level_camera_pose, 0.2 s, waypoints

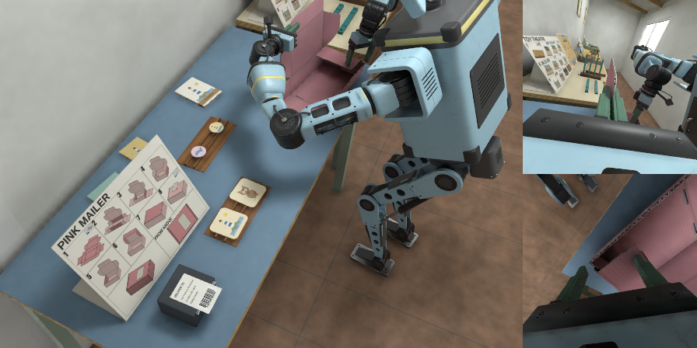R 369 1150 1525, -15 99 -7, -87 -16 -46, 83. L 116 964 1476, 58 1 82, 82 -7 -57, 3. Base. Camera 2041, 0 77 64, 100 0 0
R592788631485599493413484454083 L529741619558501582582493443003 B500500500

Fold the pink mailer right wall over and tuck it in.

R593788630484599496407484467083 L529741619558501582582493443005
